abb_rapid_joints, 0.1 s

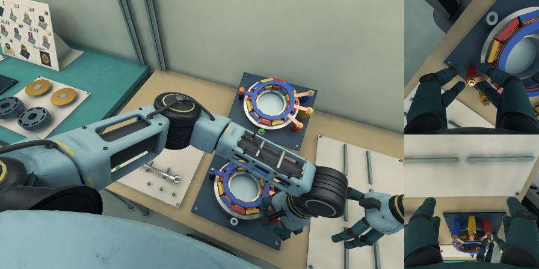R joints 81 86 -106 123 -92 60 36, 351 -291 987, 0 26 -97, -100 1 0, 112, tips 19 -66 132, 19 66 131, -19 66 131, -19 -66 131. L joints 67 -9 -97 88 71 -89 -37, 281 -124 973, -6 6 -100, 73 69 0, 21, tips 19 19 131, 19 -19 131, -19 -19 131, -19 19 131. Torso joints 842. Base. Camera 119 24 1530, 51 21 -83, 38 -93 0
T_ROB_R: MoveAbsJ [80.6,85.7,-106.1,123.3,-92.5,60.2,35.6], vmax, fine, tool0;
T_ROB_R: g_MoveTo 111.7;
T_ROB_R: Set_thumb [18.9,-66.4,131.5];
T_ROB_R: Set_index [18.6,65.7,131.4];
T_ROB_R: Set_middle [-18.6,65.7,131.4];
T_ROB_R: Set_ring [-18.6,-65.9,131.1];
T_ROB_L: MoveAbsJ [67.5,-8.8,-97.3,88.4,71.5,-89.0,-37.5], vmax, fine, tool0;
T_ROB_L: g_MoveTo 21.2;
T_ROB_L: Set_thumb [18.5,18.8,130.9];
T_ROB_L: Set_index [18.6,-18.7,131.0];
T_ROB_L: Set_middle [-18.6,-19.4,131.1];
T_ROB_L: Set_ring [-18.6,19.2,131.0];
Set_torso [842.5];
Set_base [0.0,0.0,0.0];

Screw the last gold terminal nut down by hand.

T_ROB_R: MoveAbsJ [80.7,85.7,-106.0,123.3,-92.4,60.3,35.6], vmax, fine, tool0;
T_ROB_R: Set_thumb [19.0,-66.3,131.6];
T_ROB_R: Set_index [18.6,65.6,131.5];
T_ROB_R: Set_middle [-18.6,65.6,131.5];
T_ROB_R: Set_ring [-18.6,-66.6,131.2];
T_ROB_L: MoveAbsJ [63.2,-8.3,-93.7,88.3,68.3,-90.0,-2.1], vmax, fine, tool0;
T_ROB_L: g_MoveTo 21.7;
T_ROB_L: Set_thumb [18.5,19.2,130.7];
T_ROB_L: Set_index [18.6,-19.4,131.3];
T_ROB_L: Set_middle [-18.6,-20.2,131.5];
T_ROB_L: Set_ring [-18.6,18.7,130.9];
Set_base [0.2,0.1,0.0];
